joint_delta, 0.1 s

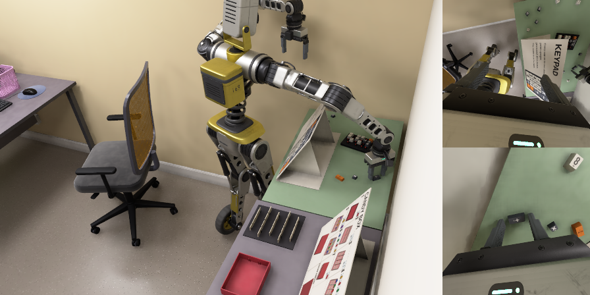R joints 56 99 -107 80 -71 43 -94, 192 -629 23, 0 1 -100, -91 42 0, 49. L joints 125 -9 -82 86 125 -94 98, 260 -131 422, 0 0 -100, 0 -100 0, 110. Torso joints 477. Base. Camera -1010 -1199 1197, 47 64 -61, 74 -66 -12

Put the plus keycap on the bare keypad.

R497493495494506493497500 B500500500
